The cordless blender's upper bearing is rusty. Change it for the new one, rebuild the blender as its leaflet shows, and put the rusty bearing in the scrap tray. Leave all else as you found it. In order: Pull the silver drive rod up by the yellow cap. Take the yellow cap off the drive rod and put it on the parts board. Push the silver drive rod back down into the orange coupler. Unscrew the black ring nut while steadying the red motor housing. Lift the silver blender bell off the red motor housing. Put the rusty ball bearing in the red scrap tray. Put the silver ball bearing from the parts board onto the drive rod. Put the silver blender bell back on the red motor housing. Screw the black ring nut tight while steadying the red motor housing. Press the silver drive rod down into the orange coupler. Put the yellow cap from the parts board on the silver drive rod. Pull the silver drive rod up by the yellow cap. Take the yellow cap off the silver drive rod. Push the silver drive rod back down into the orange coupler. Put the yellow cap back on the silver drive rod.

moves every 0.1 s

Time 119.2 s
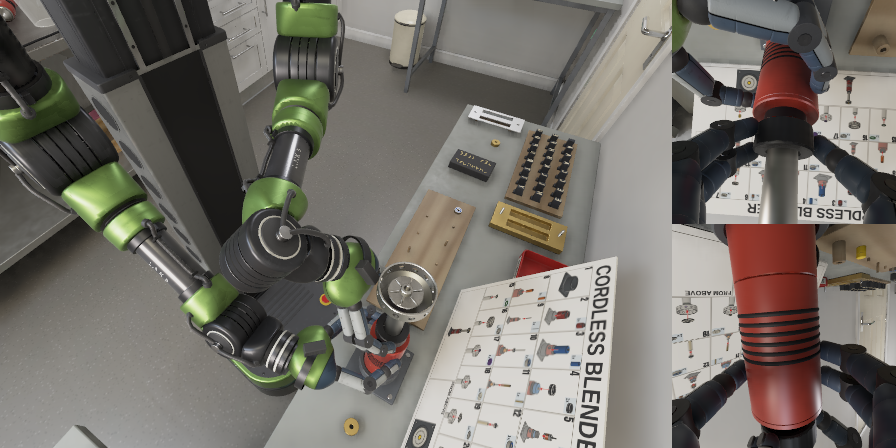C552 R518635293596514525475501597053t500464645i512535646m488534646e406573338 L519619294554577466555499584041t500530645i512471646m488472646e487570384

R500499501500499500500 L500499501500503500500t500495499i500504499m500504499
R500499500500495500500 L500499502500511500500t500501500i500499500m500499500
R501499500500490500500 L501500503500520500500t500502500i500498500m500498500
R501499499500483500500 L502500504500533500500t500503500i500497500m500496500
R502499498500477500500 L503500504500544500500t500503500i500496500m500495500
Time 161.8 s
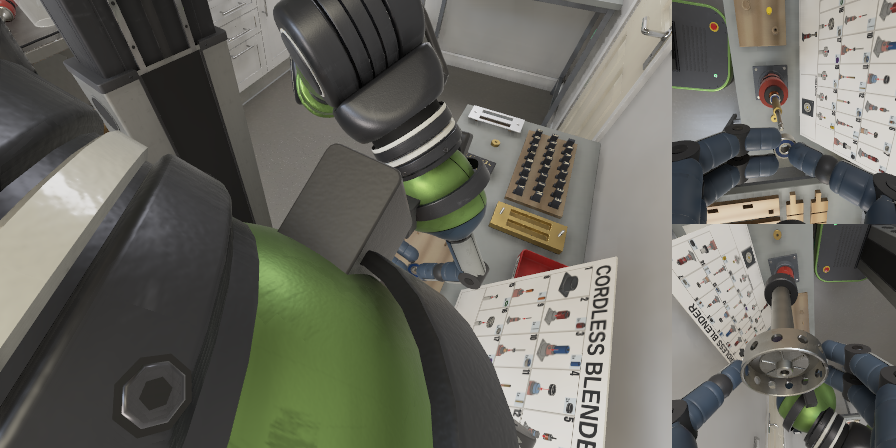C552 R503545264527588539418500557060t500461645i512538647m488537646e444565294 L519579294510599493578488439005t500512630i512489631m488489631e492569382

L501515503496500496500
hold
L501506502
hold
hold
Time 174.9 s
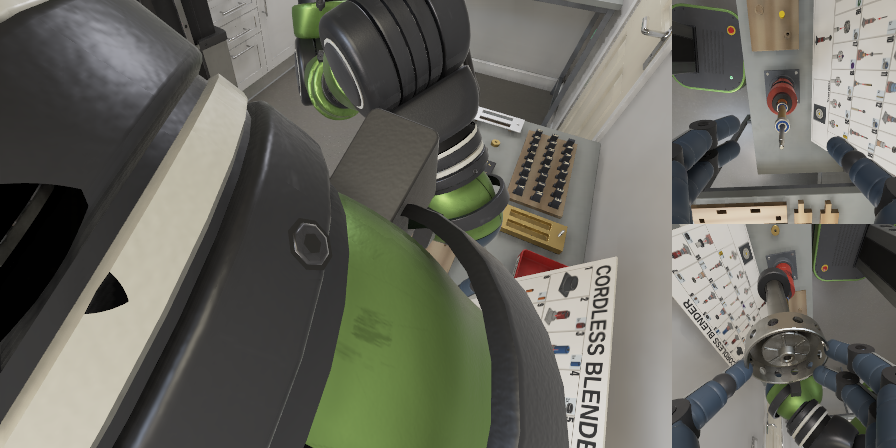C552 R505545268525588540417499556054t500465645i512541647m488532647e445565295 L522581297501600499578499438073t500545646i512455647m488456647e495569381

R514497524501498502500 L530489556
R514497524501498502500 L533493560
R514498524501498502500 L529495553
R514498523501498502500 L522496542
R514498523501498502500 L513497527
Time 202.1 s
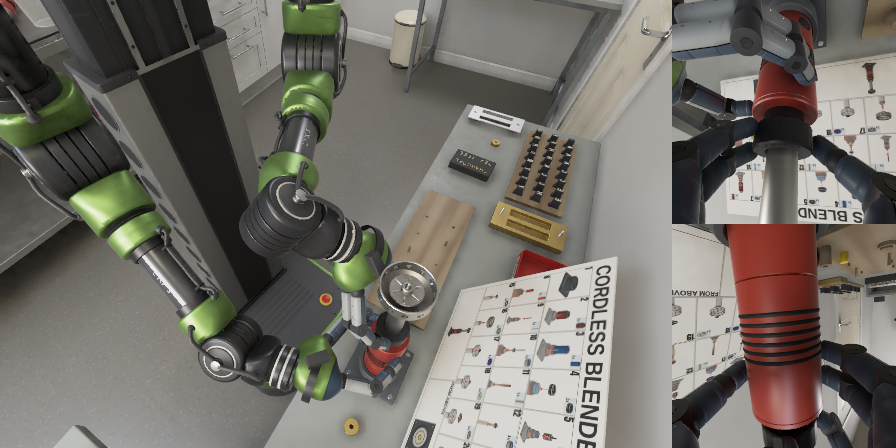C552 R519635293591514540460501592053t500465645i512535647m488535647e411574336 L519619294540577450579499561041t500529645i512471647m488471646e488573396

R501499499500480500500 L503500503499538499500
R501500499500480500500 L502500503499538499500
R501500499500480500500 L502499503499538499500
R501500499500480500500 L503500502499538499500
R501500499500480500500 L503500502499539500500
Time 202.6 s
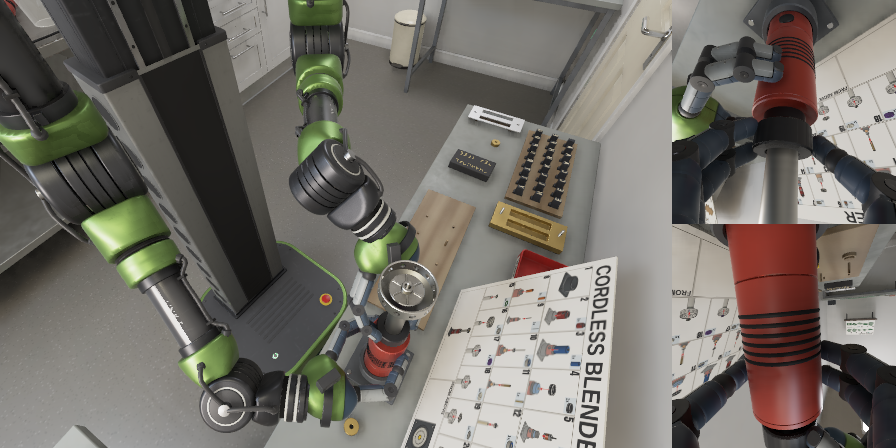C552 R519635293577514562437501578053t500465645i512535647m488535647e421575327 L520619295509577437599499513041t500529645i512471647m488471646e489575413

R501500499500479501500 L503500502499539500500
R501500500500479501500 L503500502499539500500
R501499499499479500500 L503500501499538500500
R501500499500480500500 L503500500499538500500
R502500499500480500500 L503500500499538500500
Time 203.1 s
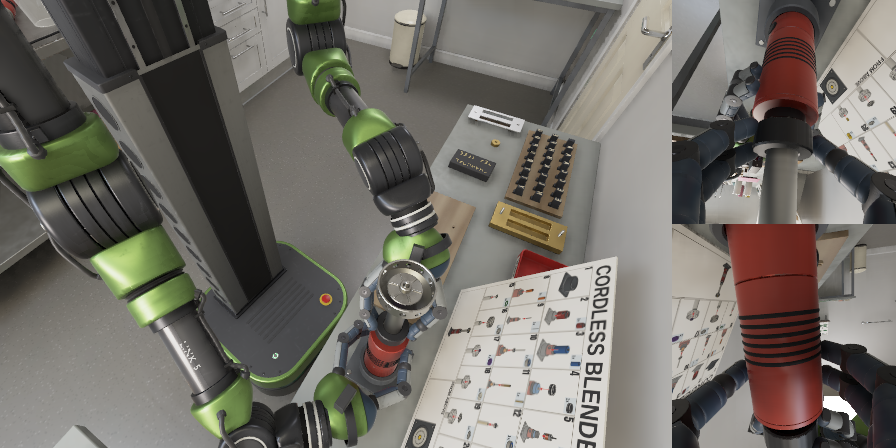C552 R519635293557513581418501558053t500465645i512535647m488535647e431573313 L520619295475577441592500461041t500529645i512471647m488472646e488575416

R502500499500479500500 L503500499499538500500
R502500500499479500500 L503500499499537500500
R501500500499482501500 L502500499499533500500
R501499501499485501500 L502500500499527500500
R500499501 L501500501499518500500
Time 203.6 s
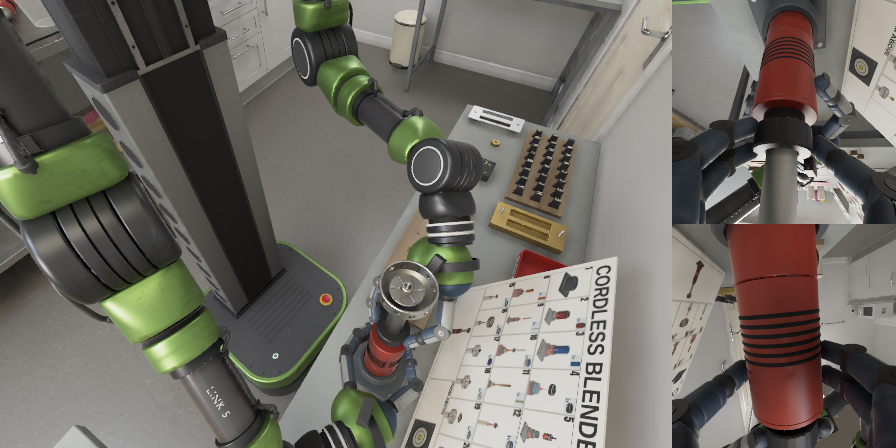C552 R520635292537514592407500537053t500465645i512535647m488535647e443566297 L520619294453577457566499425041t500529645i512471647m488471646e493574408

hold
hold
hold
hold
R499499501500499500500
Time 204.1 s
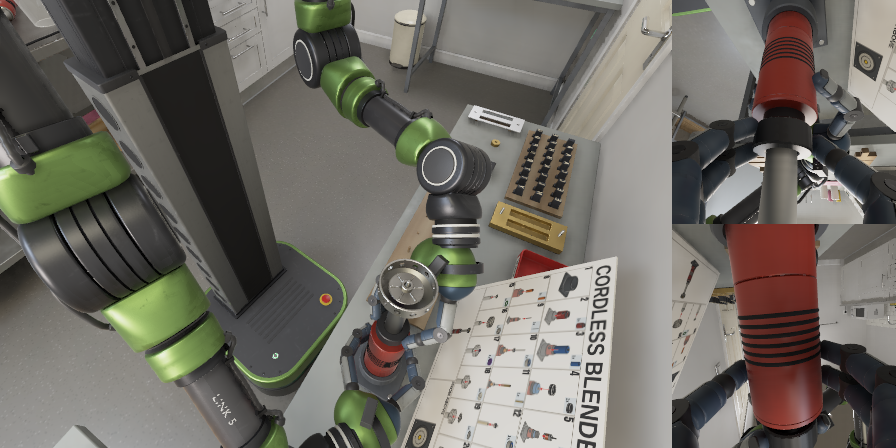C552 R519635292534514593406500535053t500465645i512535647m488535647e446565294 L520619295450577459562498421041t500529645i512471647m488471646e494574406

hold
L499500501
hold
hold
Lt500492499i500507499m500506499
R499500502500501500500 L499500502501498501500t500501500i500501500m500501500
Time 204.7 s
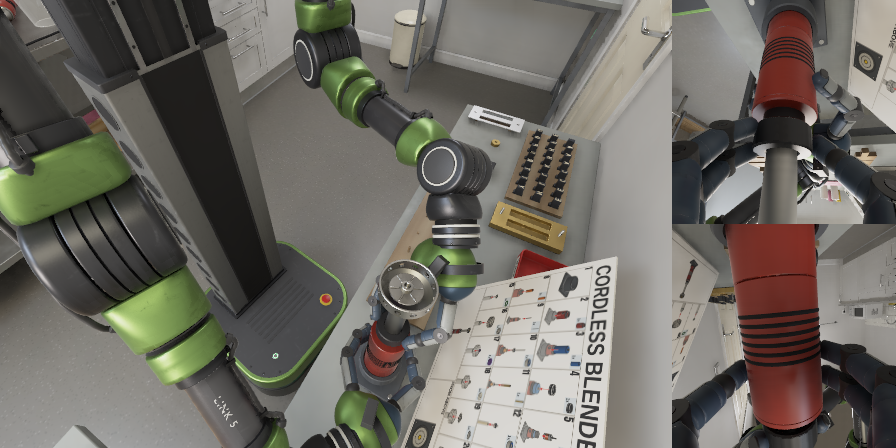C552 R520635292534514593406500534053t500465645i512535647m488535647e447564293 L520619295450577459562498422042t500529645i512470647m488471647e494574406

R498500502500505500500 L499499502501490501500t500501500i500499500m500499500
R498500502500510500500 L498500503501481500500t500502500i500497500m500497500
R497500503499515500500 L497500504500471500500t500503500i500496500m500496500
R497499503499519500500 L495500504500464500500t500507500i500493500m500493500
R496499504500522500500 L495499503499459500500t500508500
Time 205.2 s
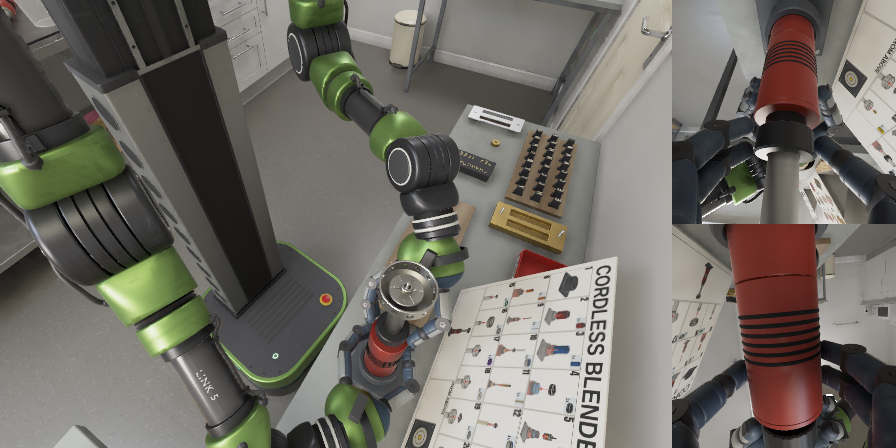C552 R519635292547515587412500548053t500465645i512535647m488535647e438570303 L520620295465577447584500445053t500535645i512465647m488465647e490575412

R497499503500524499500 L496498502499457499500t500505500
R498500503500525499500 L497498501499455499500
R498500504500526499500 L497498501499452499500
R497499504500528500500 L498497499499448499500
R497499504500529500500 L498496499498445498500
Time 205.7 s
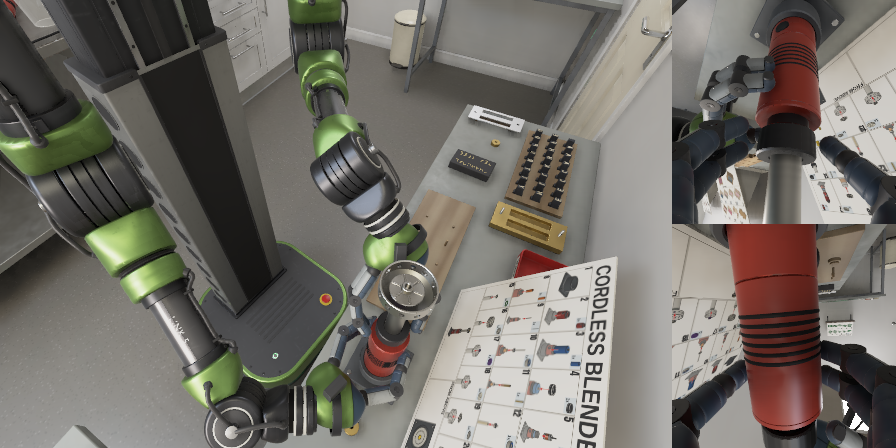C552 R519635293573514566433501574053t500464645i512535647m488535647e425574321 L519620295504578437600500506059t500539645i512463647m488463647e489575416

R497499504500530500500 L497496498498443498500
R498499505500531499500 L496497498499443498500
R498499504500530499500 L496498498500444499500
R497499504501527500500 L496498498501450499500
R497499504501522500500 L497498499501459500500
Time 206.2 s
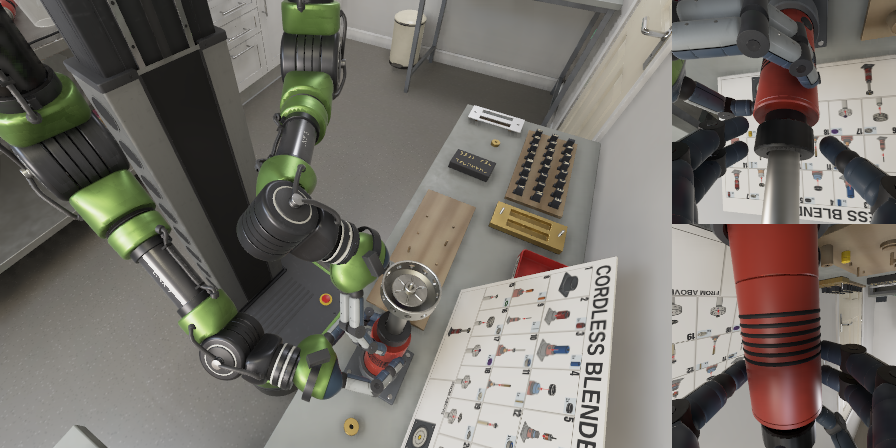C552 R519635293593514534466501594053t500464645i512535647m488535647e411574336 L519619294548576456569499572059t500539645i512463647m488463647e488573395

R498500503501515500500 L498498500501472500500
hold
hold
Rt500516497m500486496
hold
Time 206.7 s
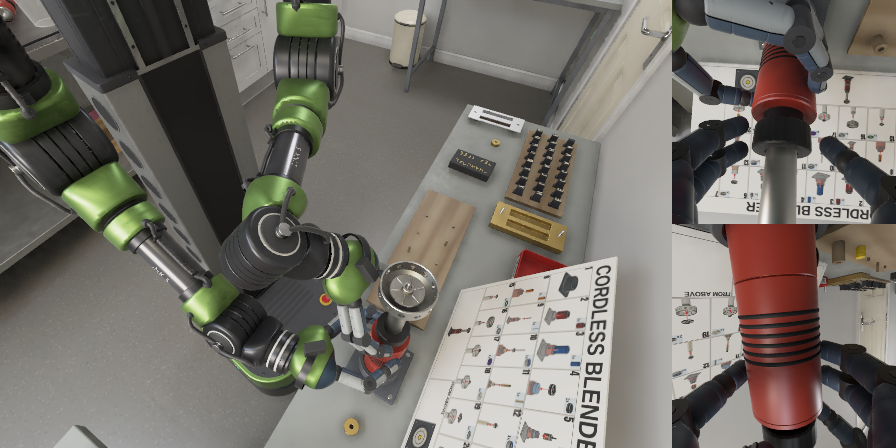C552 R518635293596514525475500597053t500464645i512535647m488535647e406573338 L519619294555576466555499584059t500539645i512463647m488463647e487570385

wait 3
L499500500
hold
hold
L500500501
hold
hold
L500500502500501500500t500495500i500505500m500505500
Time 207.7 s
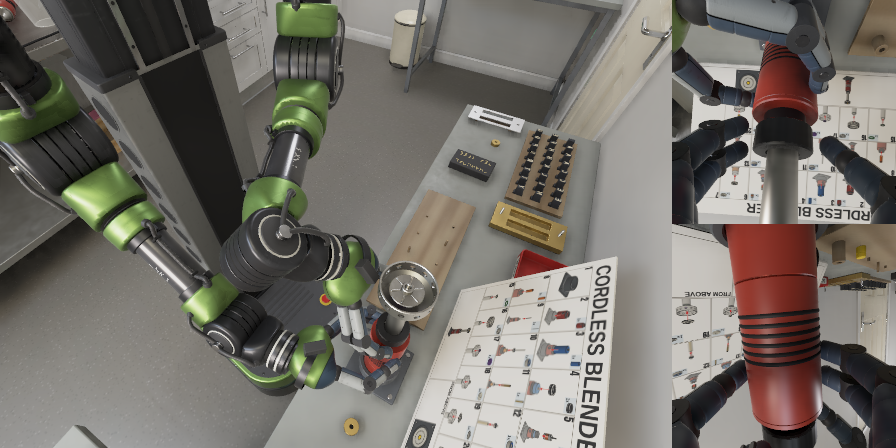C552 R518635293596514524475500597053t500464645i512535647m488535646e406573338 L519619294555576466555499584059t500539645i512463647m488463647e487570385

R499499501500499500500
L500499502500502500500t500495500i500505500m500505500
L500499501500502500500t500495500i500505500m500505500
R500499501500499500500 L500499502500503500500t500495501i500506500m500505500
R500499501500498500500 L500500502500503500500t500495500i500506500m500505500
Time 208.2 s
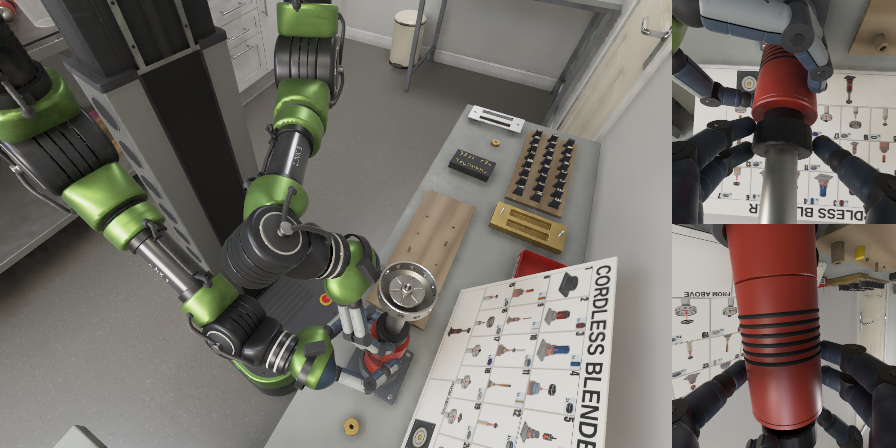C552 R518635293596514525475500597053t500464645i512535647m488535646e406573338 L519619294554577464557499582045t500532645i512469647m488469647e487571386

R500499501500496500500 L500500502500507500500t500495500i500501500m500505500
R500499500500494500500 L500500502500512500500t500497499i500504499m500503499
R500499499500489500500 L501500503500521500500t500490497i500509497m500507498
R501499499500485500500 L502500503500528500500t500485495i500514496m500512496
R501499499500482500500 L503500504500534500500t500484495i500514496m500512497
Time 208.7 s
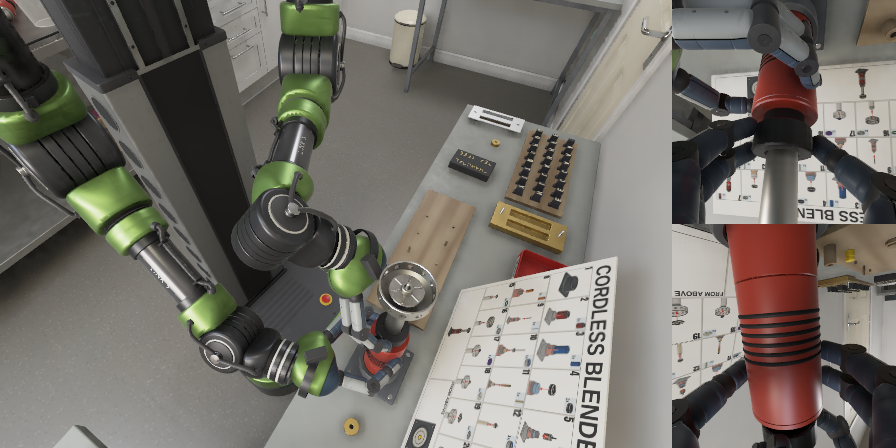C552 R518635293593514535465501594053t500465645i512535647m488535646e410574337 L519620294545577455572499570041t500529645i512470647m488471646e488573394

R502499499500481500500 L503500504500536500500t500484496m500513497
R501499499500481500500 L502499503499537500500i500514497
R501499498500480500500 L502499503499538500500
R501500498500480500500 L502499503499538500500
R501500499500480500500 L502500503499538500500
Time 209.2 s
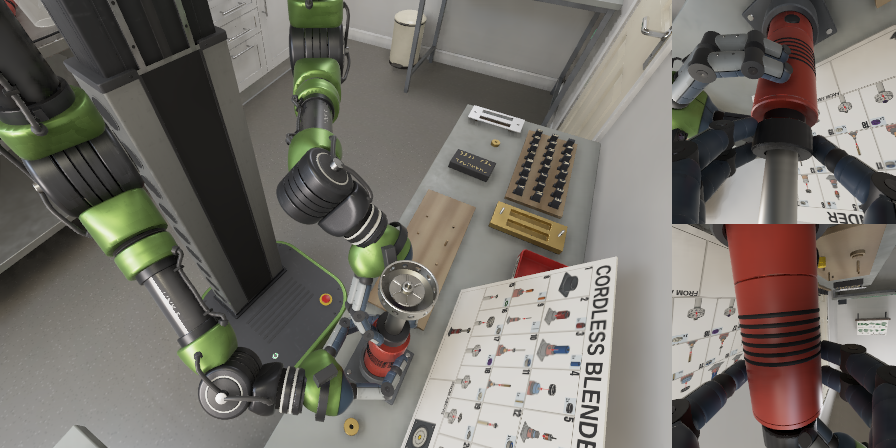C552 R519635293581514557442501582053t500465645i512535647m488535646e419575328 L520620294517577439596499526041t500529645i512471646m488472646e489575411

R501500499500480500500 L502500503499538500500
R501500499500480501500 L502500502499538499500
R502499499500480501500 L503500502499538499500
R502499499500480500500 L503500501499537500500
R502499499500480500500 L503500500499537500500
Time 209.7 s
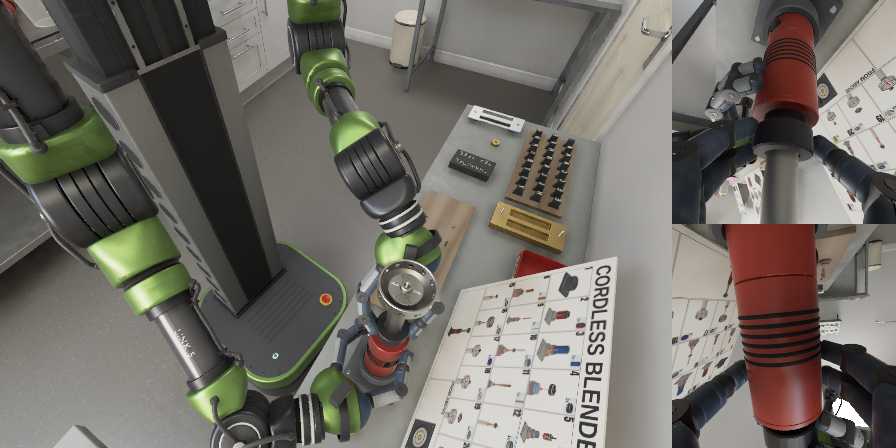C552 R519635293563514576423500564053t500465645i512535647m488535646e429573316 L520620295484577438597500475040t500529645i512471646m488472646e488575417

R502500499499480500500 L503500500499537500500
R502500499499480500500 L503500499499537500500
R502500500499480500500 L503500499499537500500
R502500500500482500500 L502499499499533500500
R501499501500485500500 L502499500499527500500
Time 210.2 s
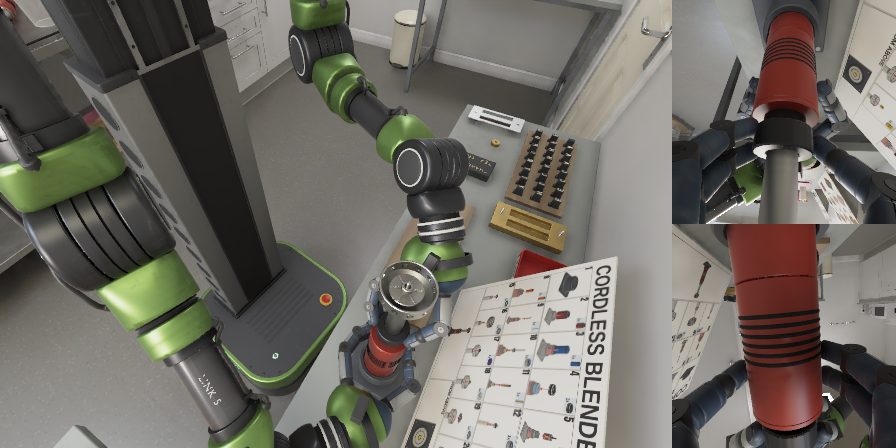C552 R519635292542514590409500542053t500465645i512535647m488535646e441568299 L520620294457577453573499432040t500529645i512471646m488472646e492574409

L501499501499518500500
R500499502
R499499502499497500500
R499499502
hold
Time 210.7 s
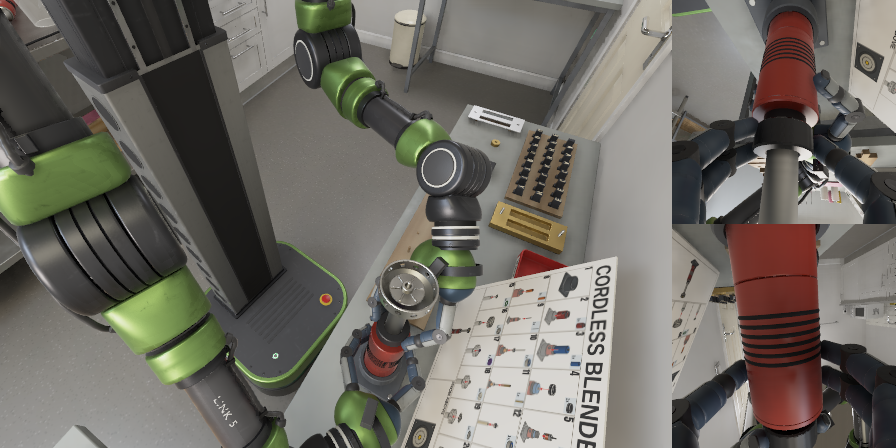C552 R520635292534514593406500534053t500465645i512535647m488535646e447564293 L520620294450577460562499421041t500529645i512471647m488472646e494574405

hold
R499499502500500500500 Lt500492498i500507499m500506499
R499499502500502500500 L500500501500497500500t500501500i500501500m500501500
R498500502500505500500 L499500502500490500500t500502500i500499500m500499500
R498500502500509500500 L498500503500481500500t500503500i500497500m500497500
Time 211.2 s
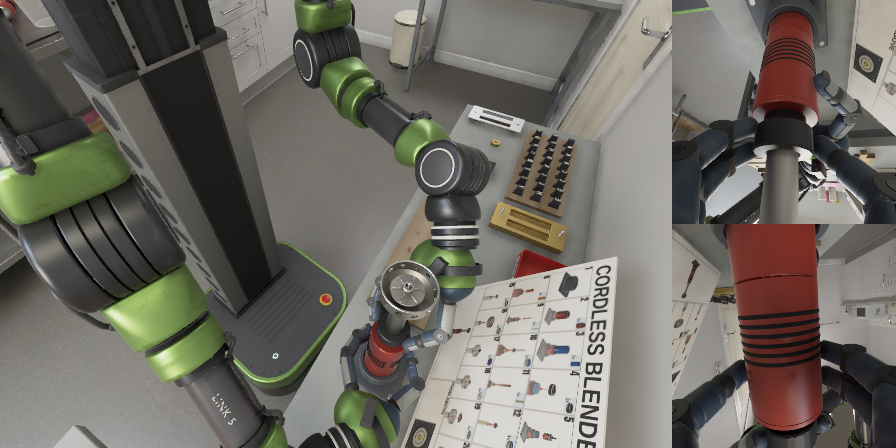C552 R520635292536514592407500536053t500464645i512535647m488535646e445565295 L520620294452577458564499423044t500531645i512470647m488471647e493574406

R497499503500514500500 L497500504500471500500t500503500i500496500m500496500
R497499503500519500500 L496499504500464500500t500507500i500493500m500492500
R497499503500522500500 L496499503500459500500
R497499503500524500500 L496498502499457500500t500504500
R497499503500524500500 L497498501499455499500
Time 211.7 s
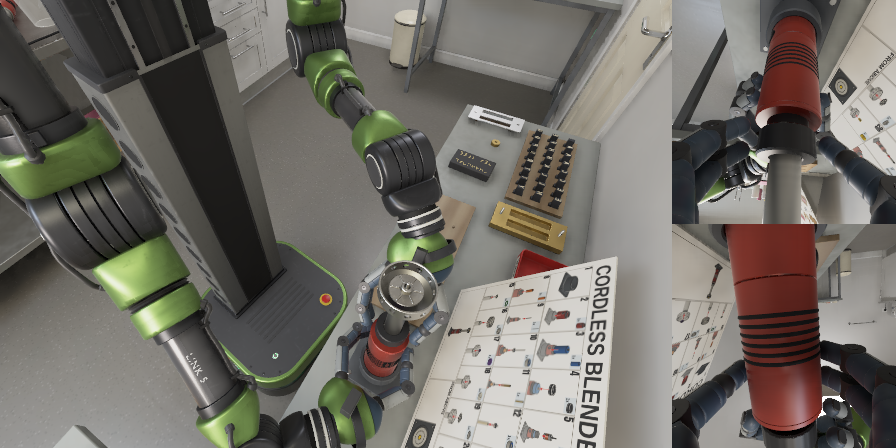C552 R519635293556514582417500556053t500464645i512535647m488535646e433572311 L519620295475578442592500461058t500538645i512464647m488463647e488575416

R497499504500526499500 L497498500499452499500
R497499504500527499500 L498497499498448499500i500499500
R497499504500529499500 L498496498498445498500
R498499504500530500500 L497496499499443498500
R498498504500530500500 L496497499499443498500
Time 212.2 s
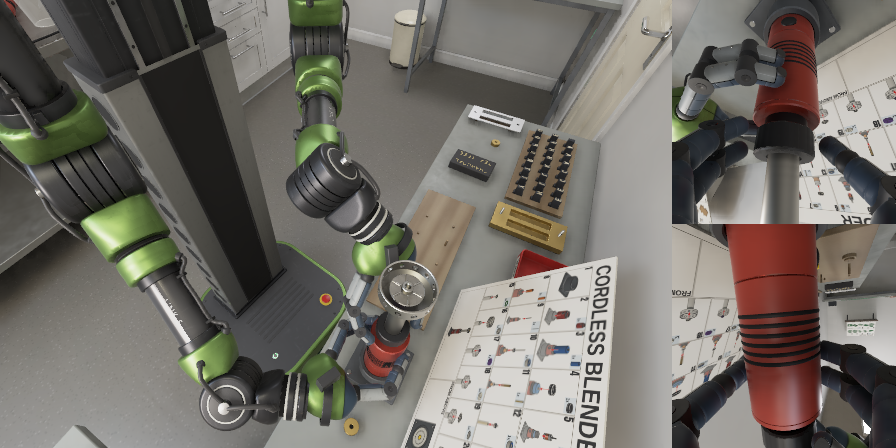C552 R519635293581514557443501582053t500464645i512535647m488534645e419575329 L519620295519577439596500529059t500538645i512463647m488462647e489575410

R498498504500530500500 L496498499500444499500
R498499504501526499500 L496498498500450499500
R498499504501521500500 L497498498501459500500
R498500503501514500500 L498498500501472500500
L499499501
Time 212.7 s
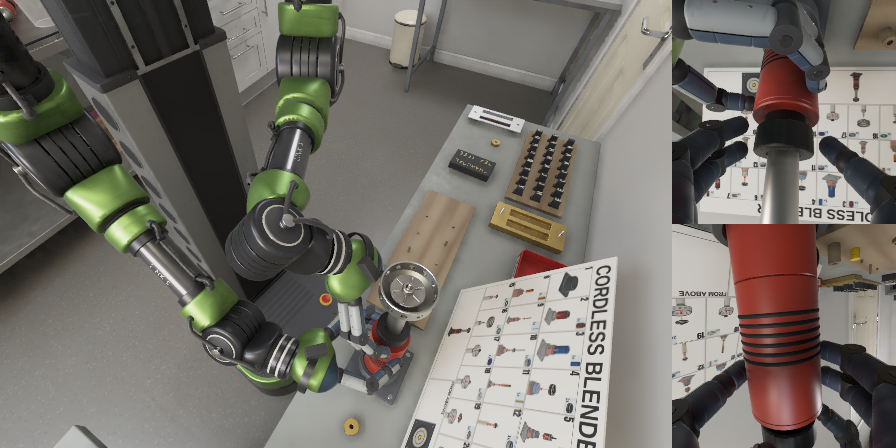C552 R518635293595514527472500596053t500464645i512535647m488535645e407573338 L519620294553576462559499581059t500538645i512462647m488462647e487571387

hold
hold
hold
hold
Lt500495500i500505500m500505500
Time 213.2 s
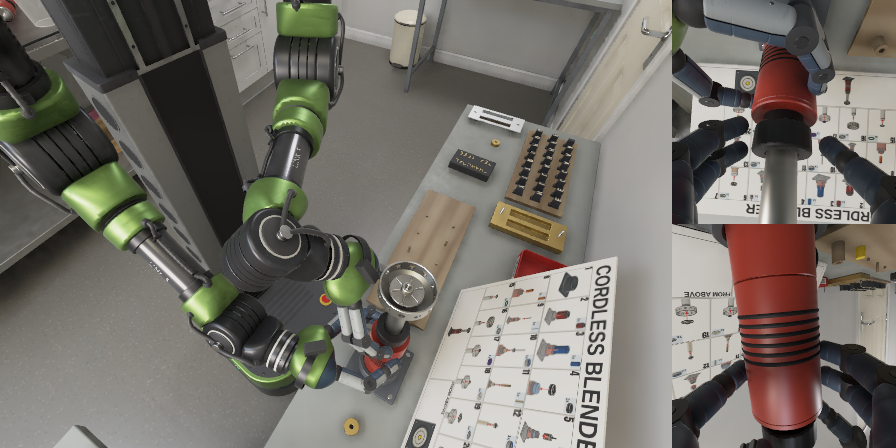C552 R518635293596514525475500597053t500464645i512535647m488534646e406573338 L519620294555576466555499584059t500538645i512463647m488462647e487570385

L500499501500502501500
R499499501500499500500 Lt500495500i500505500m500505500
L500500502500503500500t500495500i500505500m500505500
Lt500495500i500505500m500505500
R499500501500498500500 L499500501500503500500t500495500i500505500m500505500
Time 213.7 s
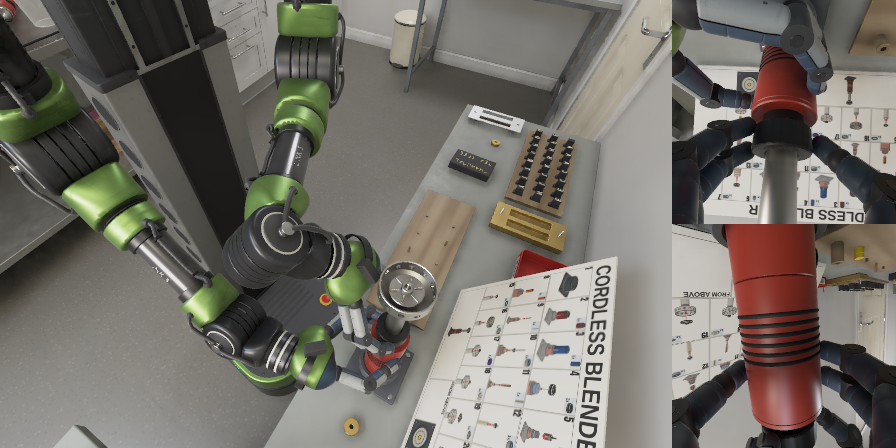C552 R518635293596514525474500597053t500464645i512535647m488534646e406573338 L519620294553577464557499582044t500531645i512469647m488469647e487571386

R500499501500496500500 L500499501500507500500t500495500i500501500m500505500
R500499500500494500500 L500499502500512500500t500497499i500503499m500503499
R500499500500490500500 L501500503500521500500t500490498i500508498m500507498
R501499499500485500500 L502500503500528500500t500485496i500513497m500511497
R501499499500482500500 L502499503500534500500t500484495i500513497m500512497
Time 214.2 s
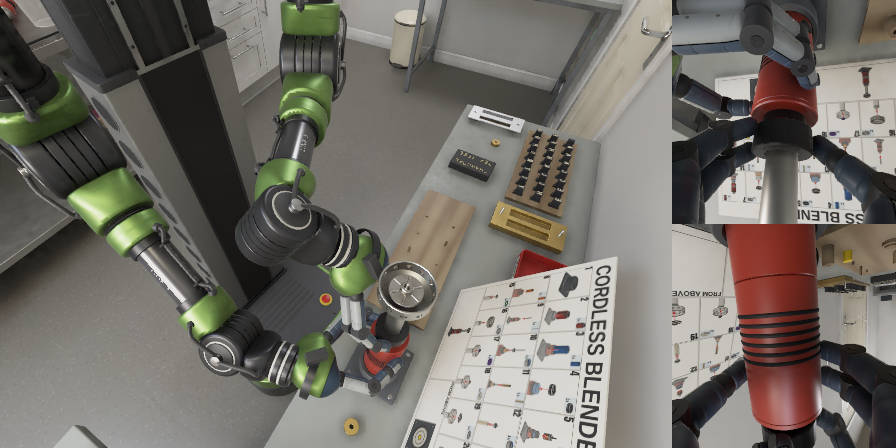C552 R518635293592514537463501593053t500464645i512535647m488534646e410574337 L519620294543577453575499567041t500529645i512470646m488471646e488573394

R501499499500481500500 L502499503499536500500t500484495i500514497m500513497
R502499499500480500500 L502499503499537500500
R502499499500480500500 L502499503499538500500
R502499499500480500500 L502499503499538499500
R502500499500480500500 L502499502499538499500
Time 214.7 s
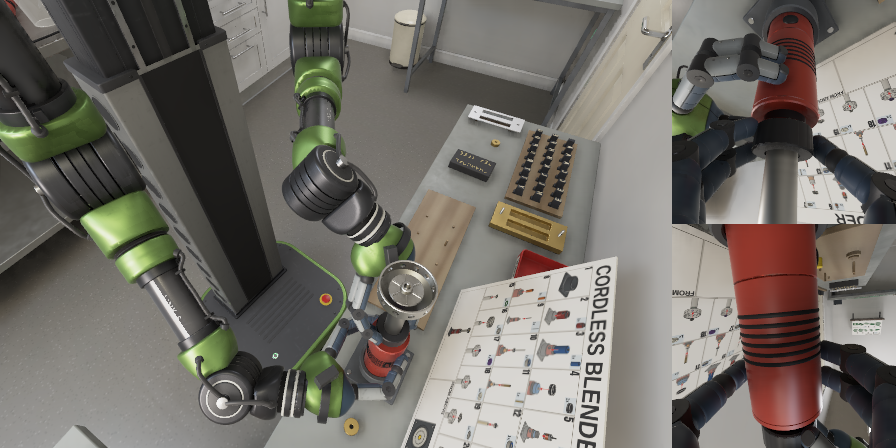C552 R519635293579514559440500580053t500464645i512535647m488535646e419575328 L519620294514577438598499521041t500529645i512471646m488472646e489575410

R502500499500480500500 L502499502499537499500
R502500499500480501500 L502500502499537500500
R502499499500480501500 L503499501499537500500
R502499499499480500500 L503500501499537500500
R502499499499480500500 L503500500499537500500
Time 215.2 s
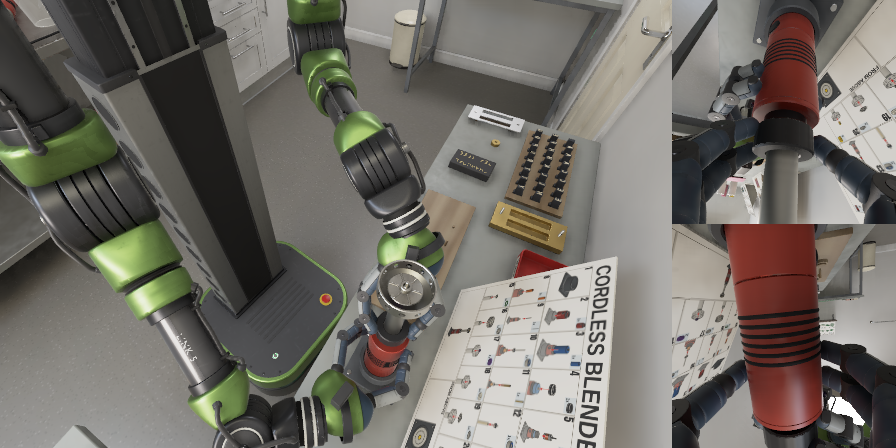C552 R519635293561514578421500561053t500465645i512535647m488535646e429573316 L520620295481577439595500470040t500529645i512471646m488472646e488575417

R502500499499480500500 L503500500499537500500
R502500499500480500500 L503500499499537500500
R502500500500480500500 L503500499499537500500
R502500500500482500500 L502499499499533500500
R502499501499486500500 L502499500499527500500
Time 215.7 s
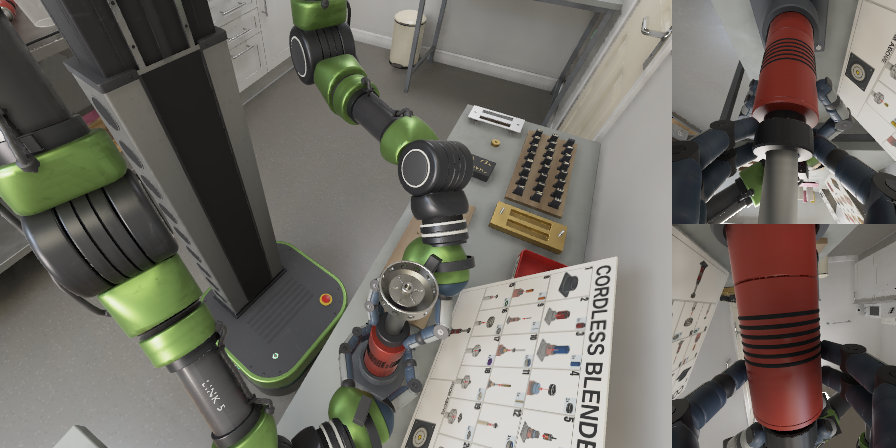C552 R520635292540513591408500540053t500465645i512535647m488535646e442568299 L520620294455577455570499429040t500529645i512471646m488472646e492574409

R501499501499491500500 L501499500499518500500
hold
hold
hold
hold
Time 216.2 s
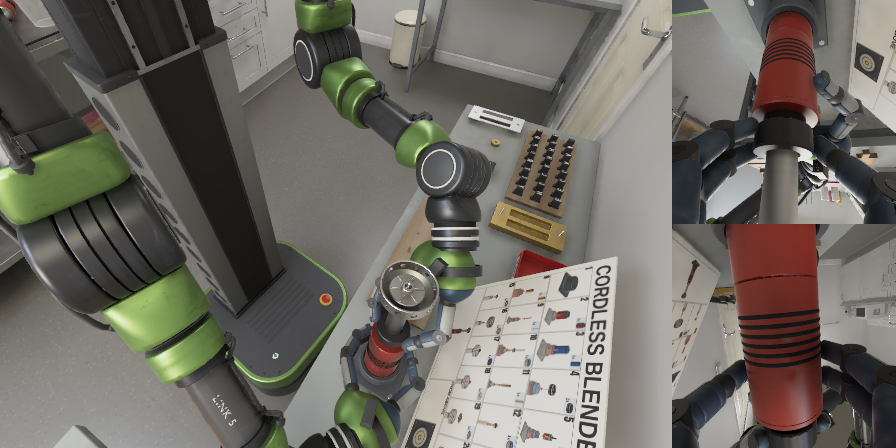C552 R520635292535514593406500535053t500465645i512535647m488535646e446564294 L520620294450577460562498421041t500529645i512471647m488472646e494574405

R500499502500499500500
hold
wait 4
Ri500485496m500486498 L499499502
hold
hold
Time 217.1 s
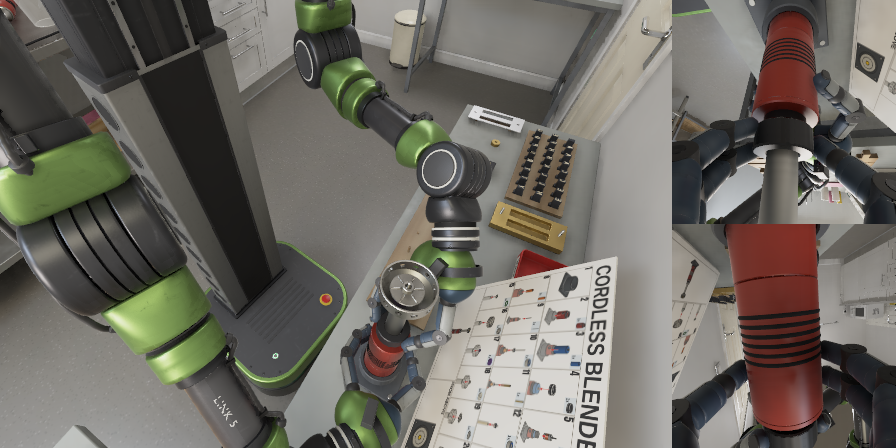C552 R520635292534514593406500534053t500465645i512535646m488535646e447564293 L520620294450577460562499421040t500529645i512471647m488472646e494574405

L500499502500499500500t500487497i500510498m500509498
R499499502500501500500 L500499502500497500500t500496499i500503499m500503499
R499499502500505500500 L499499502500490500500t500501500i500499500m500499500
R498500502499509500500 L498499503500481500500t500502500i500498500m500498500
R497499502499515500500 L497499504500471500500t500503500i500497500m500497500
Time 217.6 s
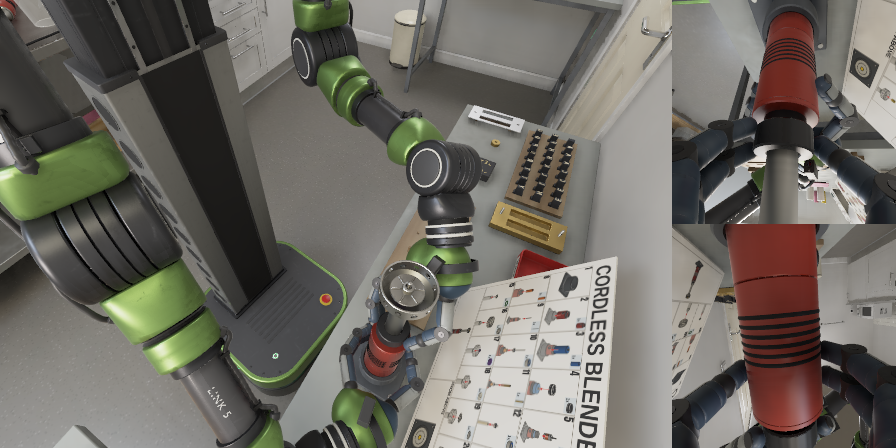C552 R520635292539514591408500540053t500465645i512535646m488535646e444566297 L520620294456577454571499430045t500532645i512470647m488470647e492574408

R497499503499519500500 L496499505500464500500t500504500i500496500m500496500
R497499503500522500500 L496499504500460500500t500507500i500493500m500492500
R497499503500523499500 L496499502499457500500
R498499503500524499500 L497498501499455499500
R498499503500526500500 L497498500499452499500t500501501m500498500
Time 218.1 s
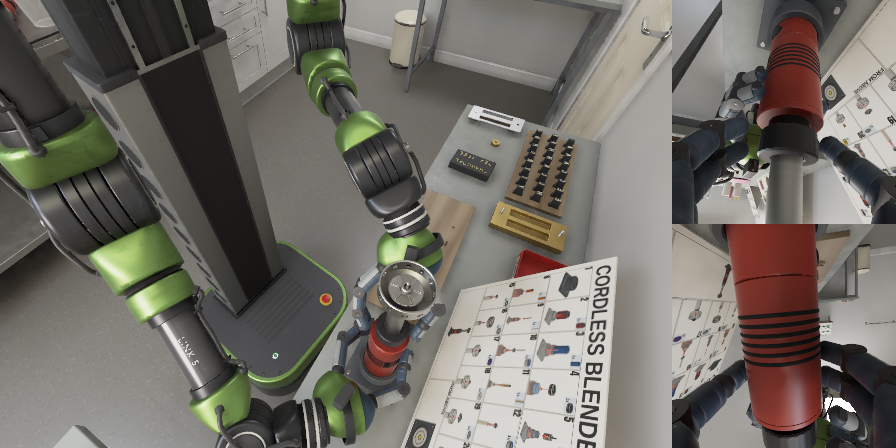C552 R519635293563514576423501564053t500464645i512535646m488535646e430573314 L519621295486578439598501478059t500539645i512463647m488463646e488575417

R498499504500528500500 L498497499498448498500
R497499504500529500500 L498496499498445498500
R497499504500530499500 L498496499498443498500
R497499504500530499500 L497496499499443499500
R497499504500530499500 L496497498500444499500
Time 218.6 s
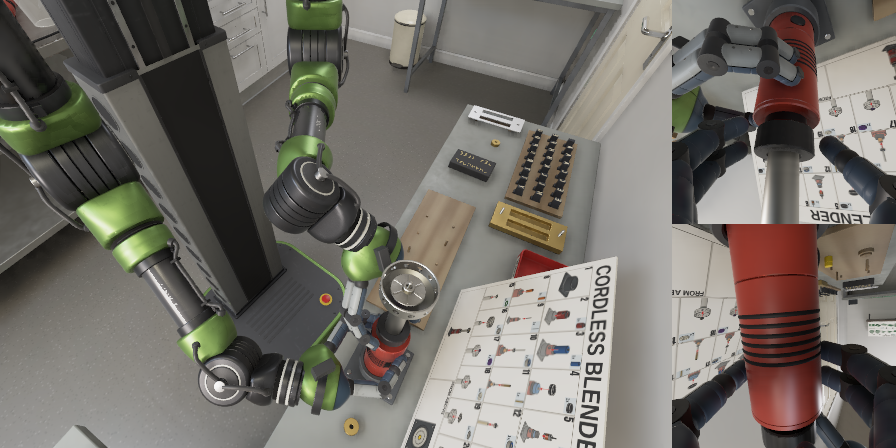C552 R519635293588514546453501588053t500464645i512535646m488535646e416574332 L519620295533576445586500551059t500539646i512462647m488462647e489574406

R497499504501526500500 L496498499501450499500
R497499503501521500500 L496498499501458500500
R498499503501514500500 L498499500501472500500
hold
R499499502
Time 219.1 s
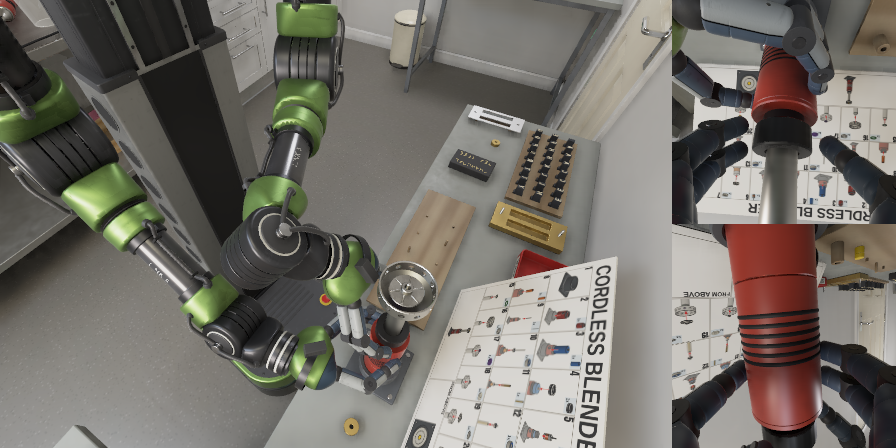C552 R518635293596514525475500597053t500464645i512535646m488535646e406573338 L519620294555576465555499583059t500539646i512462647m488462647e487571386

hold
hold
hold
Lt500495500i500505500m500505500
R499499501500499500500 L499499500500501501500
L499499500500502501500t500495500i500505500m500505500
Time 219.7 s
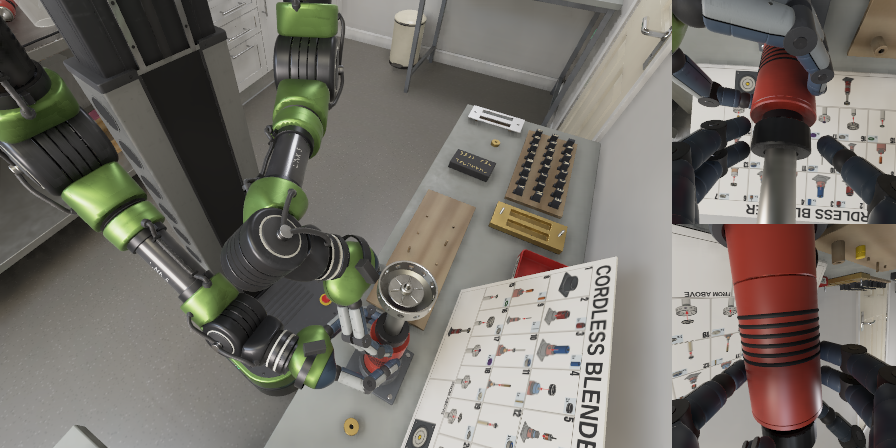C552 R518635293596514525475500597053t500464645i512535646m488534646e406573338 L519620294554577466555499584053t500536646i512465647m488465647e487570385

L499499501500503500500t500495500i500505500m500505500
R500499501500499500500 L500500502500503500500t500494500i500505500m500505500
R500499501500498500500 L500500502500504500500t500494500i500505500m500505500
R500499501500496500500 L500499502500507500500t500494500i500501500m500505500
R500499500500494500500 L500499502500512500500t500496499i500503500m500502500
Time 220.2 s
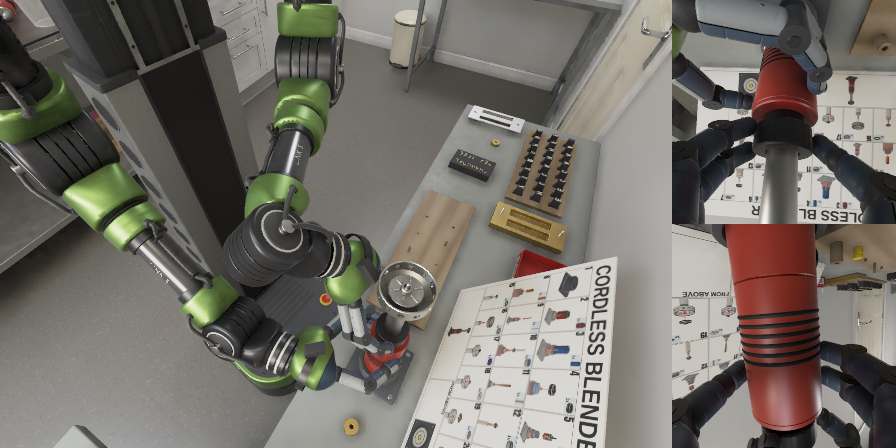C552 R518635293596514526474500596053t500464645i512535646m488535646e407573338 L519620294553577464558499581043t500530646i512469647m488470647e487571387

R501499500499490500500 L501500502500520500500t500490497i500508498m500507498
R501499499499486500500 L502500503499528500500t500484495i500513497m500512497
R501499499500482500500 L502500503499534500500t500483495i500514497m500513497
R501499499500481500500i500487498m500487498 L502500503499536500500t500483495i500514497m500513497
R502499499500480501500 L502500503500537499500
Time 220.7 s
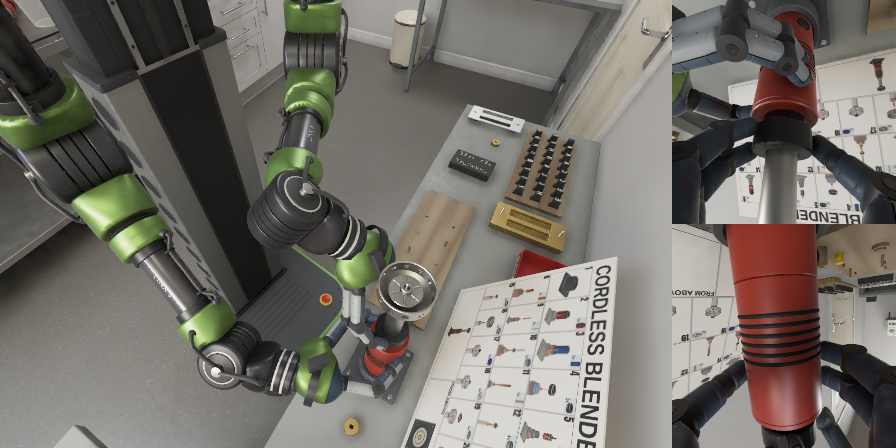C552 R518635293589514543456501590053t500464645i512535646m488534646e413574334 L519620294535577447584499555040t500529645i512470647m488471647e489574401

R502499499500480501500 L502500503500537499500
R502499499500480501500 L502500502500538499500
R501499499500480500500 L502500502499538500500
R502499499500480500500 L502500501499538500500
R502499499500480500500 L502500501499538500500
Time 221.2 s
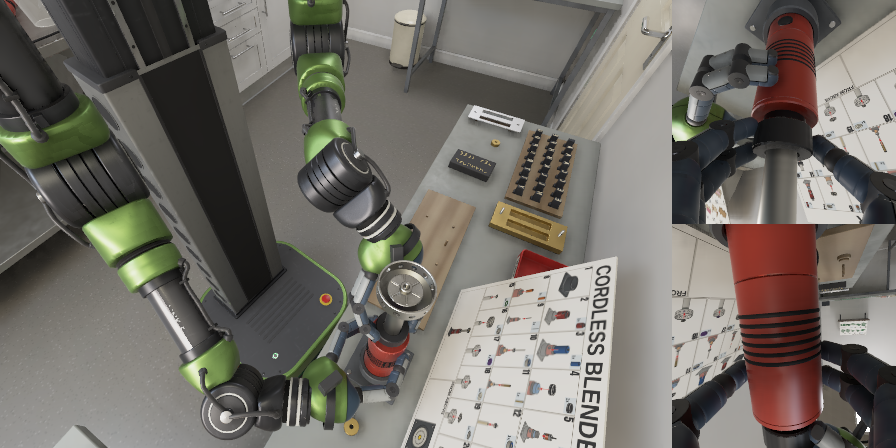C552 R519635293574514565434500575053t500465645i512535646m488535646e423575324 L519620295504578437600499506040t500529645i512471647m488472646e489575415

R502499499500480500500 L502500501499537500500
R502499500500480500500 L503500501499537500500
R502499500500480500500 L503500500499537500500
R502500499500480500500 L503500499499537500500
R502500499500480500500 L503500499499537500500
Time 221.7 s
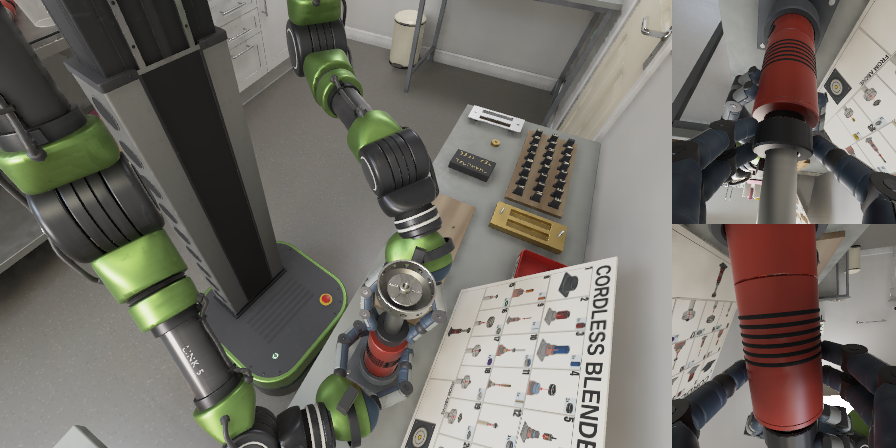C552 R519635293555514583417500555053t500465645i512536646m488535646e433572310 L520620295472578443590500456040t500529645i512471647m488472646e489575415

R502499500499480500500 L503500498499537500500
R502499500499482500500 L502499498499533500500
R501499501499485500500 L501499499499527500500
L500499500499518500500
hold
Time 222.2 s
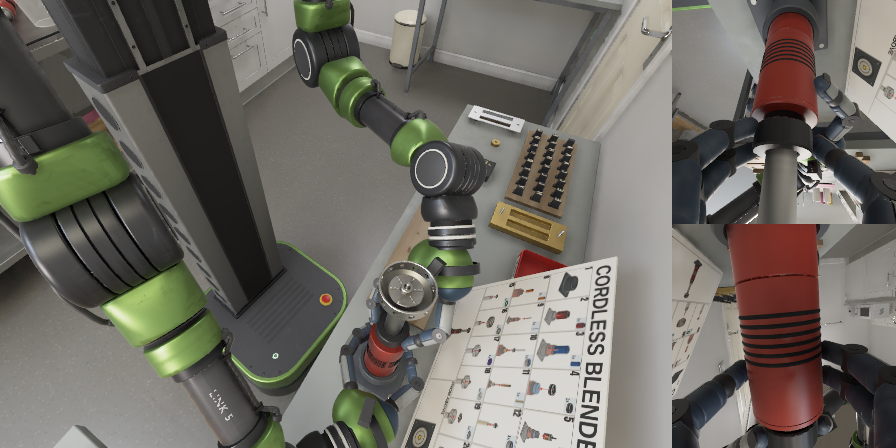C552 R520635293536514592407500536053t500465645i512536646m488535646e445565295 L520620294452577459564499423040t500529645i512471647m488472647e494574406

hold
hold
R499499502500499500500
hold
hold
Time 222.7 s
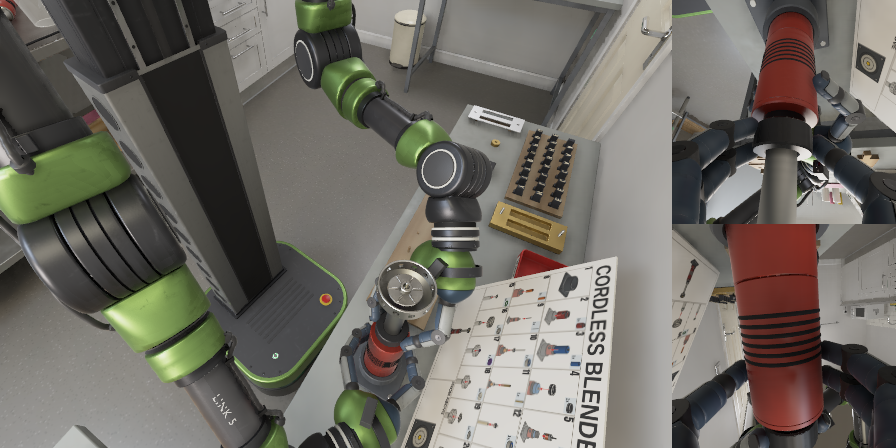C552 R520635293534514593406500535053t500465645i512535646m488535646e446564294 L520620294450577460561499421040t500529645i512471647m488472647e494574405

hold
L499499501500499500500t500491498i500507499m500506499
R499499502500501500500 L499499501499497500500t500501500i500501500m500501500
R499499502500505500500 L499499502499489500500t500502500i500499500m500499500
R498499502500509500500 L498500503500481500500t500503500i500497500m500497500
